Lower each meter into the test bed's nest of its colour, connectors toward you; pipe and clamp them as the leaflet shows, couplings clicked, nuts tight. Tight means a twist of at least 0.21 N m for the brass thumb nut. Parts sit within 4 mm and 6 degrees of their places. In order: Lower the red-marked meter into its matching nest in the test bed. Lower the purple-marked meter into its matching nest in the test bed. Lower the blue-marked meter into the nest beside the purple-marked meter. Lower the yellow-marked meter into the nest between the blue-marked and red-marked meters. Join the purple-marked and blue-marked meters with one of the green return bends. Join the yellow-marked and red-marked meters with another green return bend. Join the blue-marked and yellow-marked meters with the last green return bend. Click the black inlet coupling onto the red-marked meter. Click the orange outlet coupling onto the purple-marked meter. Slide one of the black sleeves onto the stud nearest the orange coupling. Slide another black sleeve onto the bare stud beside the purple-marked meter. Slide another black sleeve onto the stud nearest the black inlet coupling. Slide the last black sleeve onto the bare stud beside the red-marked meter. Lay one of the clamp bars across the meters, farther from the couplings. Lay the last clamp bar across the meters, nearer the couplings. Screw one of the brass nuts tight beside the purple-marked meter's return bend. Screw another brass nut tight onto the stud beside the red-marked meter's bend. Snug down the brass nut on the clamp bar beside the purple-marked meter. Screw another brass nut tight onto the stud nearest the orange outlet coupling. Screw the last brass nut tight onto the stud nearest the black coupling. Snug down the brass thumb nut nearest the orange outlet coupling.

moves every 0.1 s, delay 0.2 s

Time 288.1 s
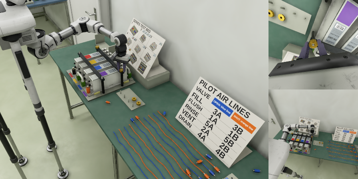C540 R479735583500600499408500540029e412678645

R500500500500508500500
R500500500500508500500
R500500500500508500500
R500500500500507500500
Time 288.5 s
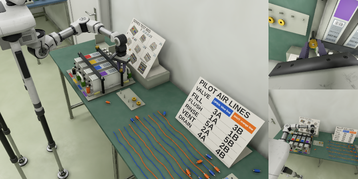C540 R479735583500600499414500550028e412678645

R500500500500507500500
R500500500500508500500
R500500500500499500500
hold
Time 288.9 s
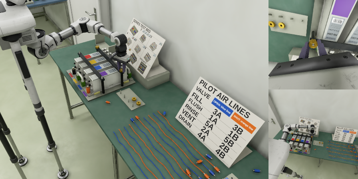C540 R479735583500600499418500558028e412679645

hold
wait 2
R500500500500503500500
R500500500500506500500
R500500500500506500500
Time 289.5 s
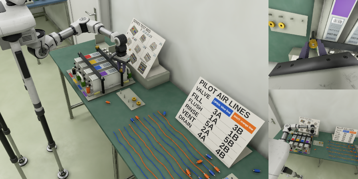C540 R479735583500600499418500557028e412679645

hold
hold
R500500500500501500514
hold
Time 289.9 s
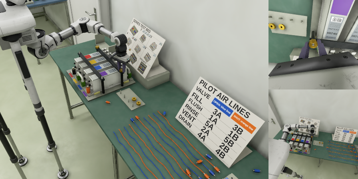C540 R479735583500600499420500561028e412679645

hold
hold
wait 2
R500498500
R500488499
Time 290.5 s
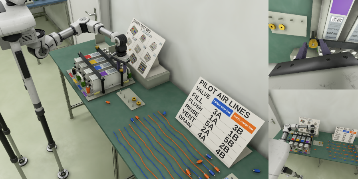C540 R479735583500600499421500561042e412679645

R501477498500497500500
R504473493500489500500
R508477487500479500500
R512488479500469500500
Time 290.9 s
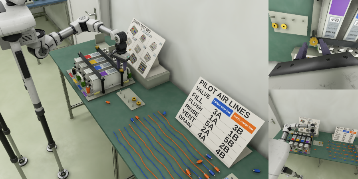C540 R479728583500600499419500559042e412676644

R515498476500462500500
R516507473500459500500
R516512473500457500500
R515516473501457500500
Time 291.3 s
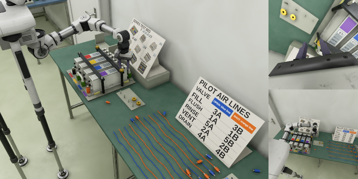C540 R485725573500600499400500509042e419672635

R515517473500457500500
R516518472500457499500
R516520473500457499500
R516524472500457499500
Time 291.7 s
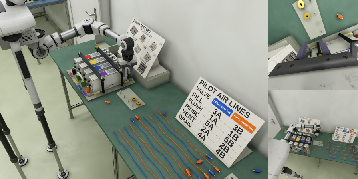C540 R491731563499600500410499457042e424673626

R515529473500458500500
R514536475500461500500
R513540479500466499500
R509538485500476499500
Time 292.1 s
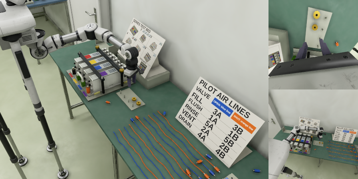C540 R498744551499600500456500410042e431679611

R505532492500486499500
R502523497
R501516499500498500500
hold
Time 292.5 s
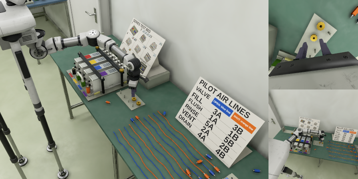C540 R500756546500600500479500402042e433684606

R500503500
hold
hold
R499506499
R499513499500501499500
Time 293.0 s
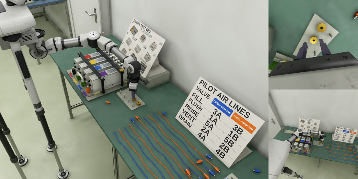C540 R500759546500600500480500402042e434687606

R498517499
R499516500
R500513500
R500510500
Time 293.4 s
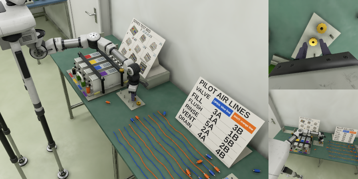C540 R500764546500600500479500402042e434689606

R500505500
hold
hold
hold
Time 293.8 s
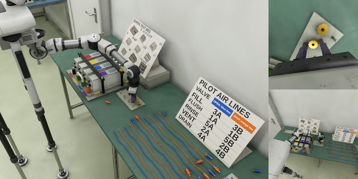C540 R500768546501600500479500402042e434691606

R500500500500500500460
R500500500500500500460
R500500500500500500460
hold
R500500500500500500471
hold
R500493500
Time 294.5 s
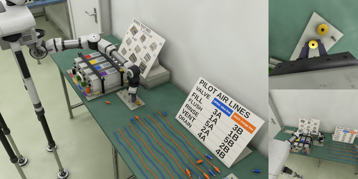C540 R500768546501600500479500402029e434691606

R499482500
R496466501500496500500
R490454503500490500500
R481447506500482501500
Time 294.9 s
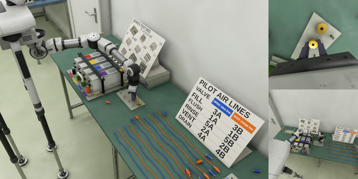C540 R500763546501600500479500402029e434689606

R472448509500474501500
R464454512499467501500
R458461514499462500500
R455469515500458501500
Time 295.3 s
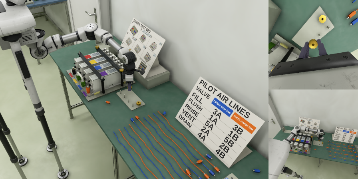C540 R489740549501600500515500401029e428673617

R454474514500457501500e478479530
R453479514500456501500e480496533
R454482515500456501500e479498532
R455485515500457501500e479500530
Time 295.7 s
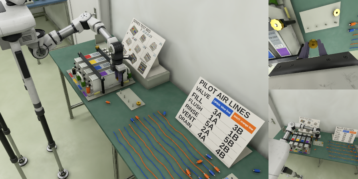C540 R473730555501600500562499421029e421664627

R455486514500458501500e478497527
R460493512499463501500
R470502510500471501500
R481509506500482501500
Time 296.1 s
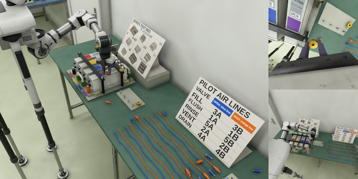C540 R454724561501600500596499470029e412663639

R491512503500491501500
R497509501
R499505500
hold
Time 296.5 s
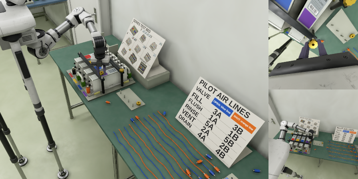C540 R447727563500600500600500493029e407661644

hold
hold
R500505500500497500500e499505500
R500510500500494500500
R500511500500495500500
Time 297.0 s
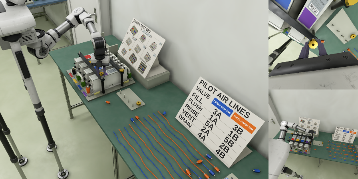C540 R447728563500600500600500493029e407661644

R501509500
R500509500
R500509500
hold
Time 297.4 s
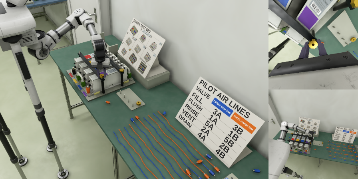C540 R447732563500600500600500499029e407663644

hold
R500502500500524500500
R500502500500548500500
R500502500500561500500
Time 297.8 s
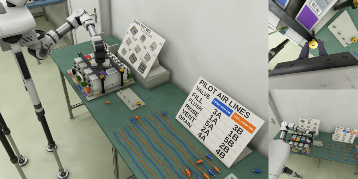C540 R447734563500600500600500496029e408664644

R501502500500562500500
R501502500500562500500e504521505
R501502500500562500500
R501502500500562500500
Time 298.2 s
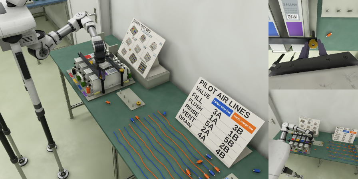C540 R447734563500600500564500423029e409670645

R501502500500562500500
R501502499500562500500
R501502499500562500500
R501502499500562500500
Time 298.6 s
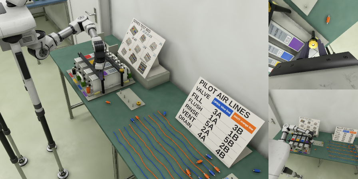C540 R447734563500600500472500404029e411678646

R501502499500562500500e503517501
R501502499500562500500
R501502498500562500500
R501502498500562500500
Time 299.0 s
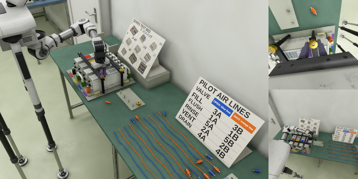C540 R447734563500600500409500459029e412683646

R500502498500562500500
R500502498500562500500
R500502498500562501500e503515499
R500502498500562501500
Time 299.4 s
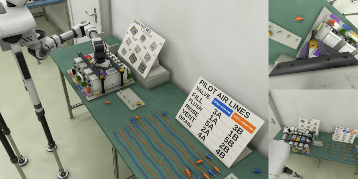C540 R447734563501600500406501533029e412686646

R500502498500562501500e501505500
R500502499500563500500e498490501
R500502499500563500500
R499502499500562500500
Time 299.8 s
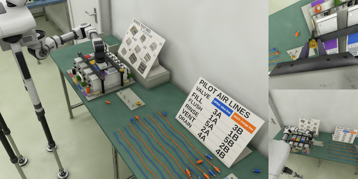C540 R447734563501600500464500593028e413690646

R499502499500562501500
R499501499501562501500
R500501499500558500500
R500501499500538500500
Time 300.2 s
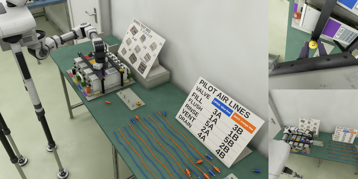C540 R447734563500600500549500587028e413689646

R500501499500516500500
hold
hold
R500500500
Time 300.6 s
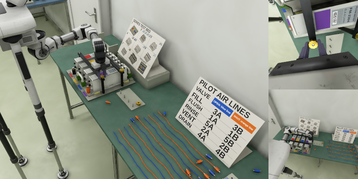C540 R447734563500600500581500558028e413691646

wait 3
R500500500500500500510
R500500500500500500509
hold
hold
R500500500500498500500
R500501500500481500500
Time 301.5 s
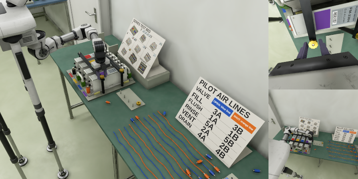C540 R447734563500600500582500558038e413691646

R500501500500458500500
R500501500500443500500
R500500500500439500500
R500500500500439500500
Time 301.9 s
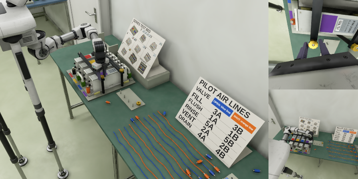C540 R447734563500600500554500584037e413690646

R500500500500439500500
R500500500499439500500
R500500500499438500500e498494501
R500500500500438500500
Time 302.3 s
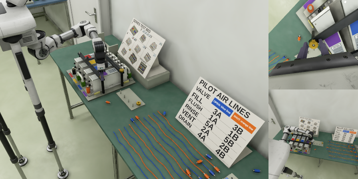C540 R447734563500600500471500596037e412685646

R500500500500439500500
R500500500500439500500
R500500500500439500500
R500500500500439500500
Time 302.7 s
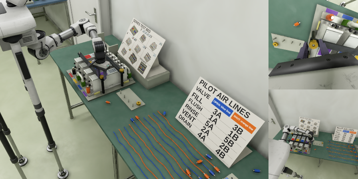C540 R447734563500600500408500539037e411681646

R500500500499439500500
R500500500499439500500
R500500500500439500500
R500500500500439500500
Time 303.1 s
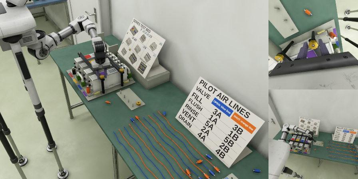C540 R447734563500600500411500455037e410676646

R500500500500439500500
R500500500500439500500e496485498
R500500500500439500500
R500500500500439500500e500500500
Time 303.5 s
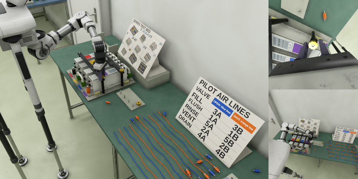C540 R447735563500600500477500403037e409669645

R500500500500438500500e500502501
R500500500500438500500e500500500
R500500500500439500500e500501500
R500500500500439500500
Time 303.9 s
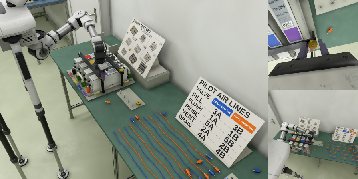C540 R447735563500600500560500420037e408667644

R500500500500440500500e497490499
R500499500500458500500
R500500500500482500500
hold
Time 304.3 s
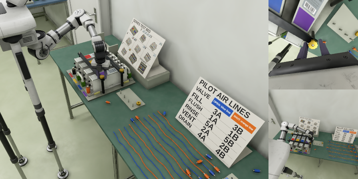C540 R447734563500600500600500491037e408664644

hold
R500500500500500500463
hold
hold
hold
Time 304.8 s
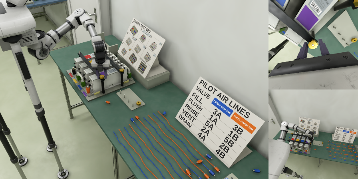C540 R447735563500600500600500499037e407663643

hold
hold
R500500500500502500500
R500500500500520500500
R500500500500543500500
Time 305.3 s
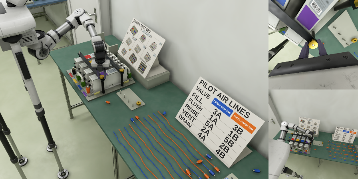C540 R447735563500600500600500499029e407663643

R500500500500557500500
R500500500500560500500
R501500500500561500500e505520503
R501499500500561500500
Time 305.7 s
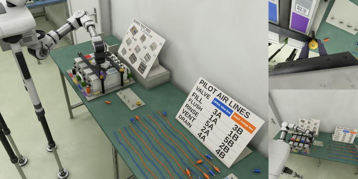C540 R447735563500600500587500451029e408667644

R501499499500561500500
R501499499500561500500
R501499499500562500500
R501499499500562500500
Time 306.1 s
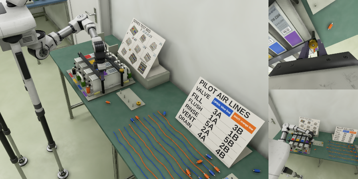C540 R447735563500600500520500402029e410674646

R501499499500561500500
R501499499500561500500e503515501
R501499499500561500500
R501499499500562500500
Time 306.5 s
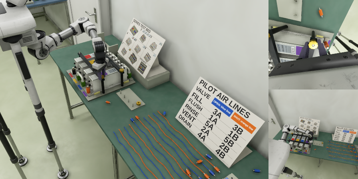C540 R447735563500600500437500422029e411679646

R500499499499562500500
R500499498499561500500
R500499498500561500500
R500499499500561500500
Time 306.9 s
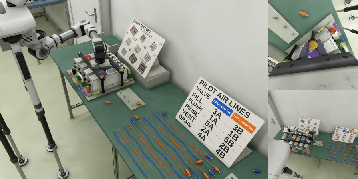C540 R447735563500600500400500498029e412685646

R500499499500562500500e502511499
R500499499500562500500
R500499499500561500500e501501499
R500499499500561500500e499490500
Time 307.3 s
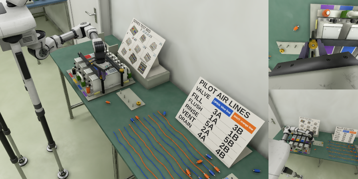C540 R447735563500600500434500575029e413689646

R500499499500561500500
R500499499500561500500
R500499499500561500500
R500499499500560500500
